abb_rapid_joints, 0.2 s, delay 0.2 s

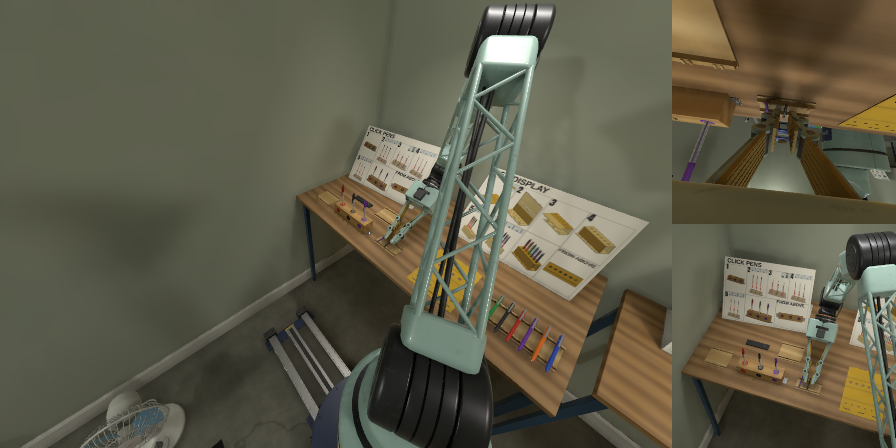R joints 62 51 103 22 76 12, 394 -420 39, 0 79 -61, -100 0 0, 16. Torso joints 7. Camera 45 157 684, 58 -47 -67, -63 -78 0
MoveAbsJ [62.1,51.0,103.1,22.4,76.0,12.0], vmax, fine, tool0;
g_MoveTo 16.0;
Set_torso [7.4];

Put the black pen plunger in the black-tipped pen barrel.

MoveAbsJ [62.1,51.1,103.3,22.5,75.4,12.0], vmax, fine, tool0;
